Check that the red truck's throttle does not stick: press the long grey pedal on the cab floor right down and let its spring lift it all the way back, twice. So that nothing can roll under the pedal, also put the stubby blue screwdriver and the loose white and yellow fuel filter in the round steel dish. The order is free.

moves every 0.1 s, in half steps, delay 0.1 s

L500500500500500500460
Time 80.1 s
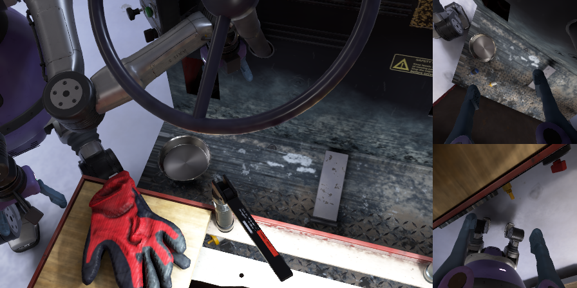C556 R401716355500600500412500452100e325676335 L495718433500600500588500548100e427677394

R498500500 L496504500502506498500
R494500502e494488494 L490508499504514498500
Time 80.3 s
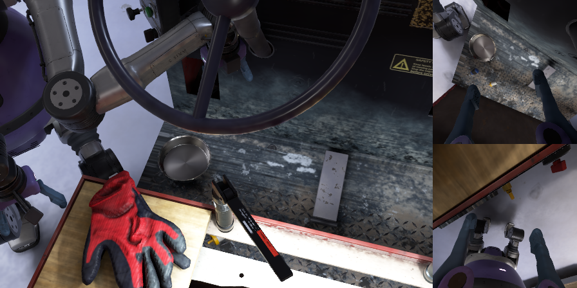C556 R401716355500600500412500452100e325676335 L495718433500600500588500548100e427677394

R488500505e489486491 L482518495506522500500
R481500507e481488489 L477530490508532503500
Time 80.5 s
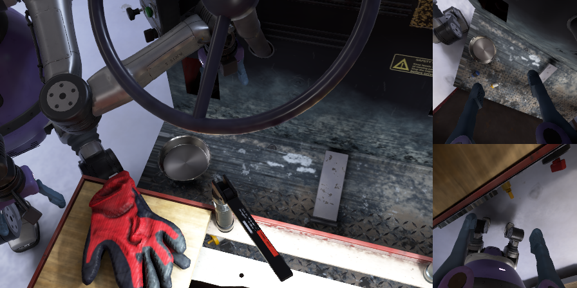C556 R400717356500600500413500452100e325675335 L494719433501600502591498542070e425678394

R475500506e477492488 L471552482501540510500
R471500508 L468572471492542519500
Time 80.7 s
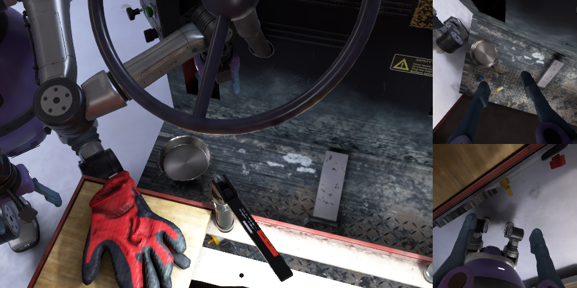C556 R398717356500600500412500452100e323674334 L491723432500600505596499529060e421680394

R471500508 L468586467484542525500
R471500508 L468592467478540524500e512512507
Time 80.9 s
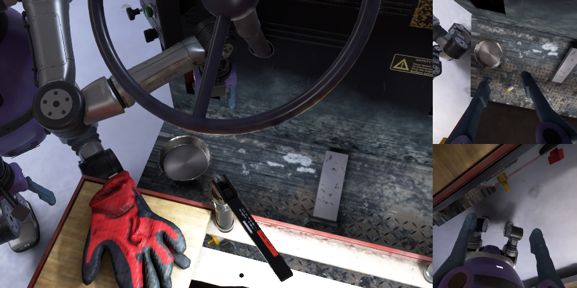C556 R395716357500600500412500452100e320674332 L487732428491600501599508513060e420683394

R473500508 L472590472472536520500e520492502
R475500508e481492492 L476580474471534514500e526482498
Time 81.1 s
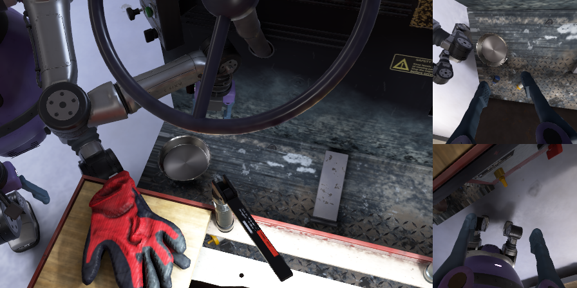C556 R392717358500600500412500452100e318674332 L484743425482598494598518497060e421685395

R482500505e485484491 L477572480473530508500e526484500
R488500503e490484493 L479564484474526502500e518502505
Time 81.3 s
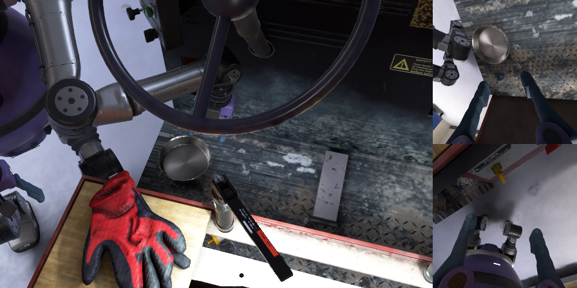C556 R389717359500600500412500452100e315673331 L481751422476596486596522482060e423683395

R492500503e494488496 L487542491482518499500e508512507
L494518498492508499500
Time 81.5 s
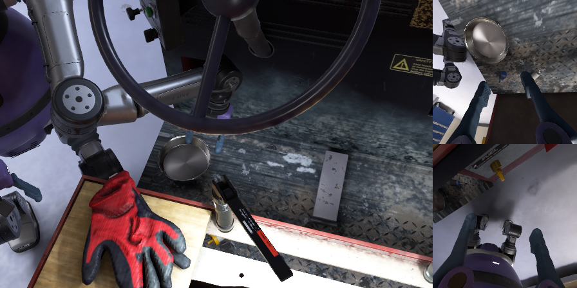C556 R388717359500600500412500452100e314672330 L479758421474594480594520472060e426683396

hold
hold
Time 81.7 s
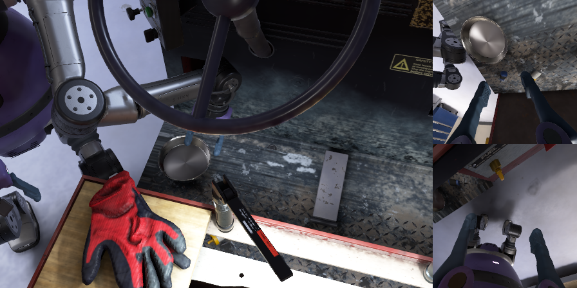C556 R388716359500600500412500452100e314671330 L479759421474594478593519470060e426684396

hold
L498502500
L491514491496506500500e498496498
L480534478490516499500e498490496
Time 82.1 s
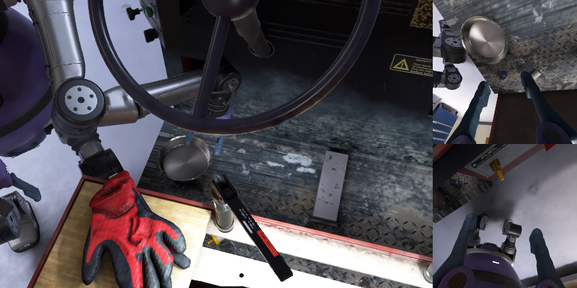C556 R388716359500600500412500452100e314671330 L479759421474594478593519470060e426684396

L467550463484526497500e496484494
L454562450478532494500e495480492
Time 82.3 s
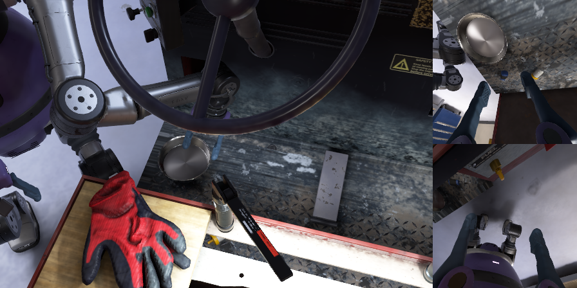C556 R388716359500600500412500452100e314671330 L477763418472593477591518464060e426683396

L441566437474536494500e495480492
L431562429474536494500e493476489
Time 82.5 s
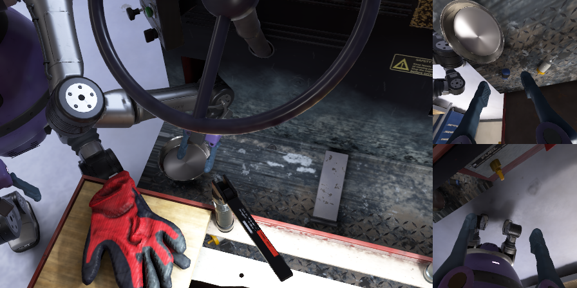C556 R388716359500600500412500452100e314671330 L472769413471592472587513452060e425681395

L428554424475534492500e491474489
L435542429477530492500e493478491
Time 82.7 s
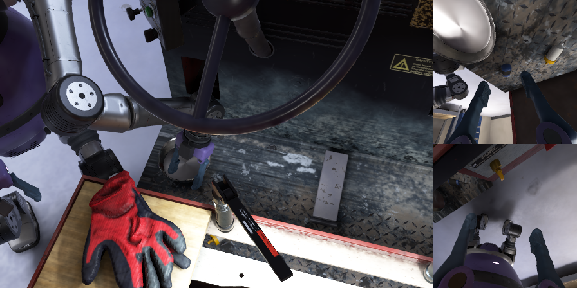C556 R388717359500600500412500452100e314671330 L464777405469589468579506439060e425679394

L448528446482522495500e494482494
L467516465488514497500e494488496
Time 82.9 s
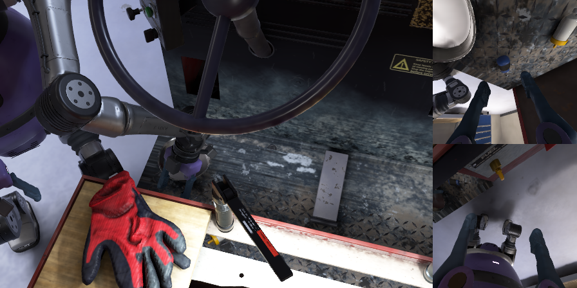C556 R388716359500600500412500452100e314671330 L457782397467587463571497430060e424677393

L485506485e496494498
Le500498500
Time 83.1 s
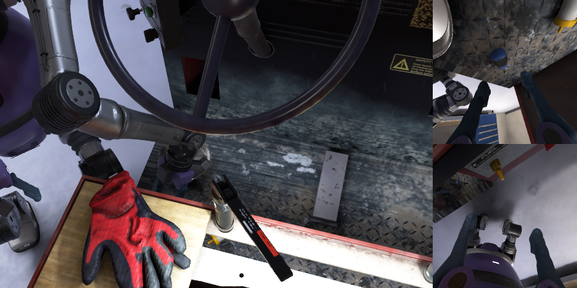C556 R388717359500600500412500452100e314671330 L453784393467586461567493426060e423676393

hold
hold
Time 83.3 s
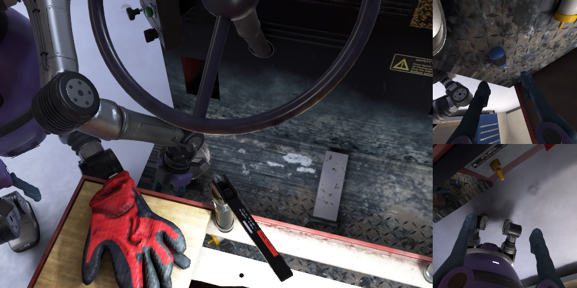C556 R388716359500600500412500452100e314671330 L452784392466586461566492426060e423675392

L502526502506500496505
L502552502512500495500
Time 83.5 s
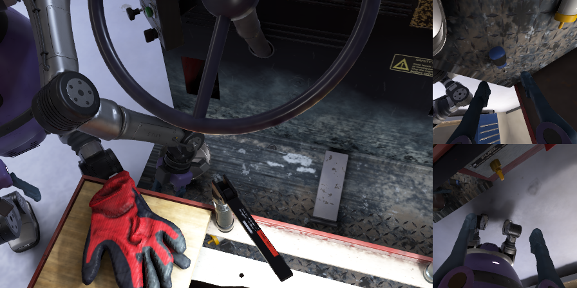C556 R388717359500600500412500452100e314671330 L452784393466586461567492426060e423675393

L502560502514502495500
L504554502514502495497
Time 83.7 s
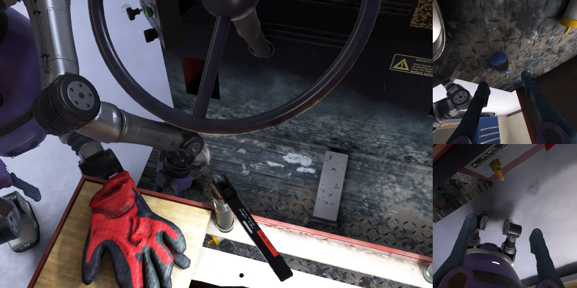C556 R388717359500600500412500452100e314671330 L452789393468588465566495425065e423679393

L502544502512500495500
L500536502508500497500
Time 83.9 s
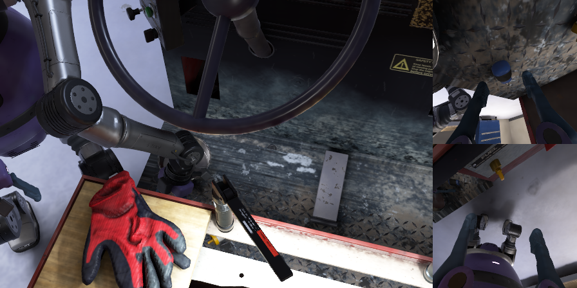C556 R388717359500600500412500452100e314671330 L453795393469590470566498425065e423683395

L500520502504500498500
hold
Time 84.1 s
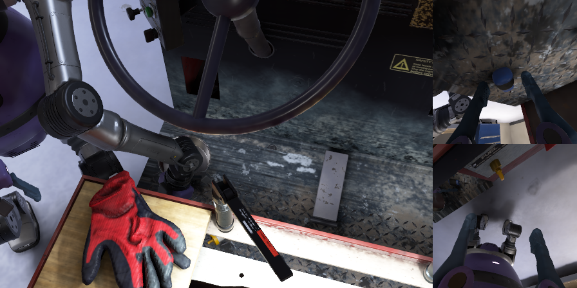C556 R388716359500600500412500452100e314671330 L453800393470591473566500424062e422685396

hold
hold
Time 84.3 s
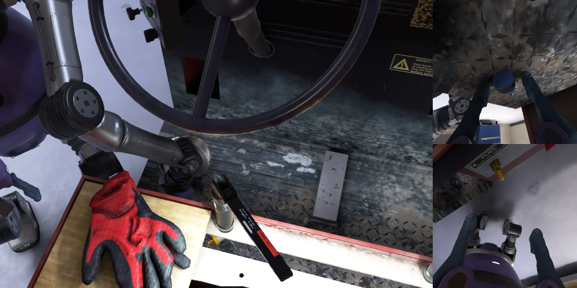C556 R388716359500600500412500452100e314671330 L453800393470592474566500425062e422686396

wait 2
L500500500500500500460
L500500500500500500460
L500500500500500500460
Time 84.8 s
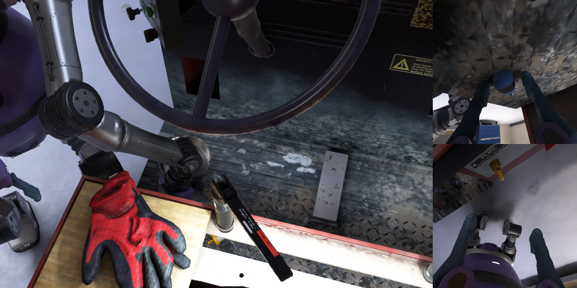C556 R388717359500600500412500452100e314671330 L453800393470592474566500425062e422686396

L500500500500500500460
L500500500500500500466
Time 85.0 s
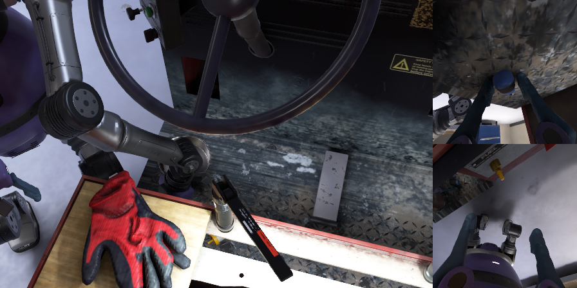C556 R388717359500600500412500452100e314671330 L453800393470592474566500425034e422686396

hold
L500482500496500502500
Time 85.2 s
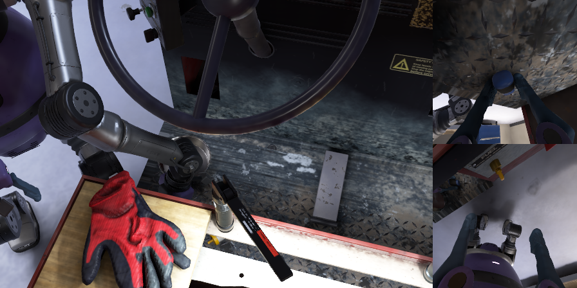C556 R388717359500600500412500452100e314671330 L453800393470592474566500425034e422686396

L500448500488500503500
L505428514484504505500
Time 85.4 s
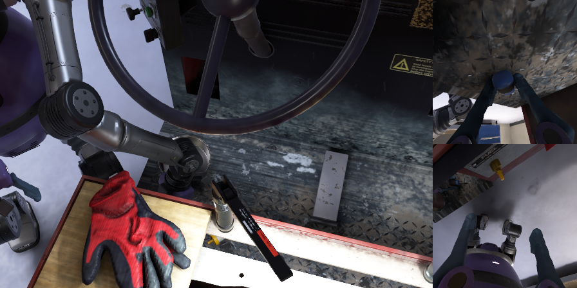C556 R388717359500600500412500452100e314671330 L453799393470591473566499425034e422685396

L511426543486512503500
L519444572494520502500
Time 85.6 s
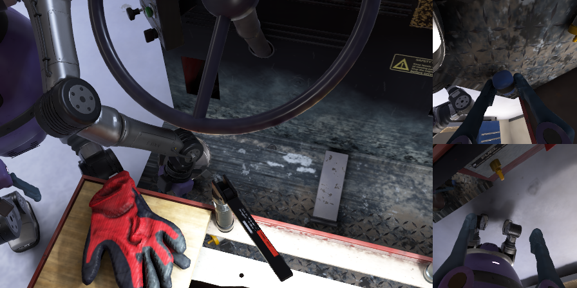C556 R388716359500600500412500452100e314671330 L453791395469589467565495424034e423680394

L525470590502526498500
L528490602506530496500
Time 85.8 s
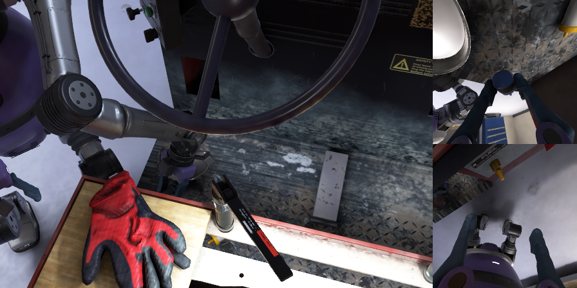C556 R388717359500600500412500452100e314671330 L455784402466588467559493420034e425678394

L528496604508530495500
L528498600508530495500
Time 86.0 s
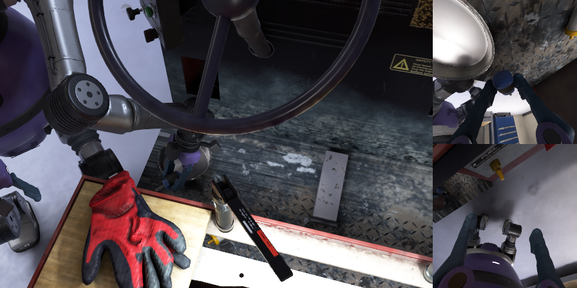C556 R388717359500600500412500452100e314671330 L458783413464589473550494414034e428681395

L527498592508528497500
L524498580508524499500e527524520
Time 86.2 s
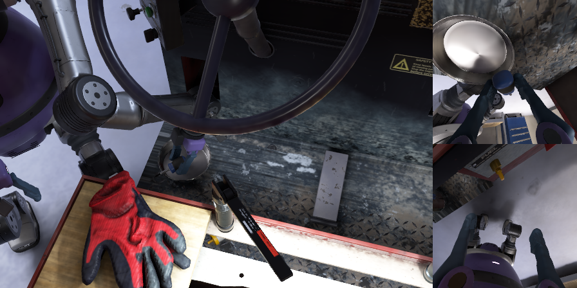C556 R388716359500600500412500452100e314671330 L461782424464591480540495408034e430684397

L519496570506522498500e525518518
L512498549504516500500
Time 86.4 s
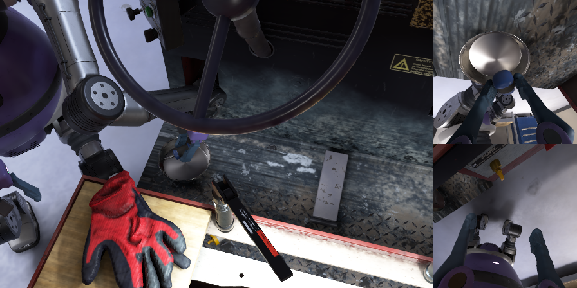C556 R388717359500600500412500452100e314671330 L464782433462592486531498405034e433687400

L506498521
hold
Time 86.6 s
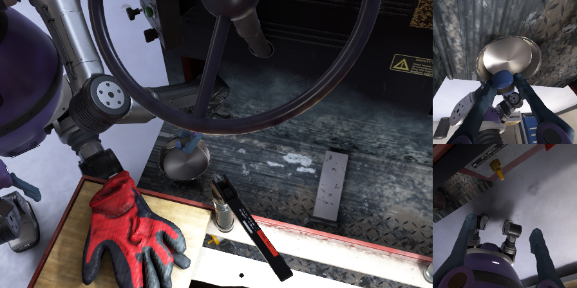C556 R388716359500600500412500452100e314671330 L465782439461592490524499403034e435688401

hold
hold
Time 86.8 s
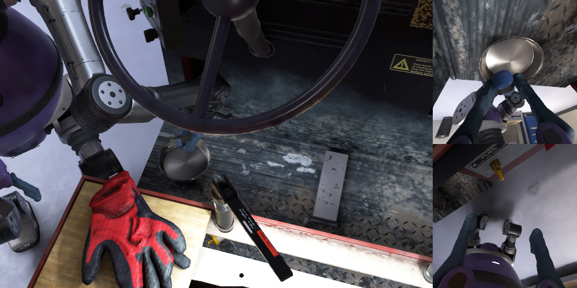C556 R388717359500600500412500452100e314671330 L466782440461592490524500403034e435688401

L504516470
L508534444
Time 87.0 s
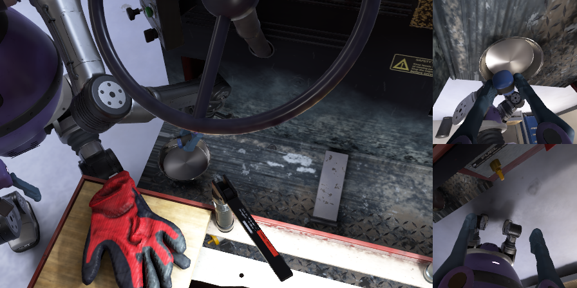C556 R388716359500600500412500452100e314671330 L466782439461592490524500403034e435688401

L507548454
L506554474
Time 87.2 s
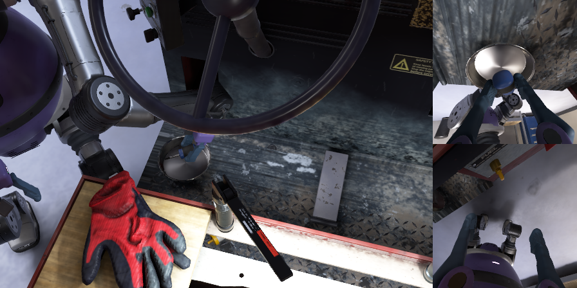C556 R388717359500600500412500452100e314671330 L467787432461592490524500403034e434689401

L503550488
L500538496
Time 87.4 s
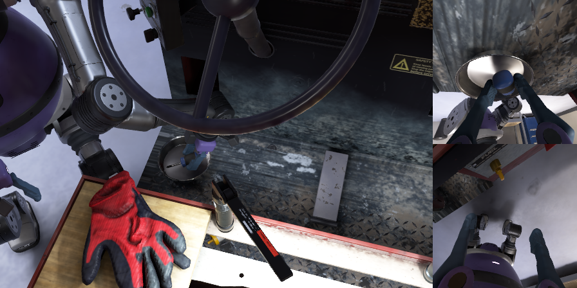C556 R388716359500600500412500452100e314671330 L467793430461591490524500403034e435692403

L500520500500500498500
hold
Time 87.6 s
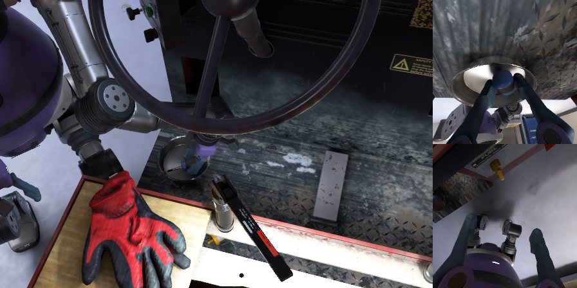C556 R388716359500600500412500452100e314671330 L467797430461592490524500403034e435695405

hold
L500502500500500500514
L500502500500500500511
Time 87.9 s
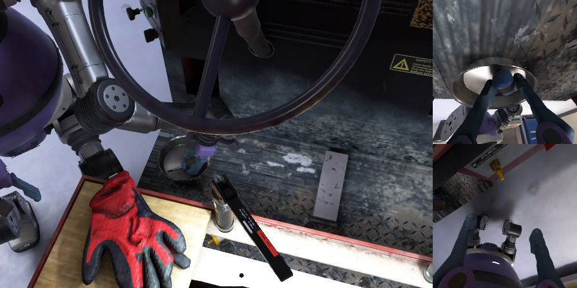C556 R388717359500600500412500452100e314671330 L467797430462592490524500403034e435695405

hold
hold
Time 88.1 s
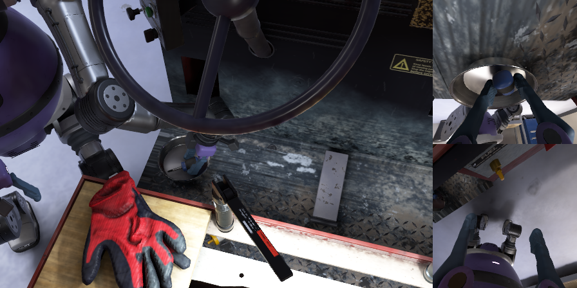C556 R388716359500600500412500452100e314671330 L467797430462592490524500403038e435695405

hold
hold
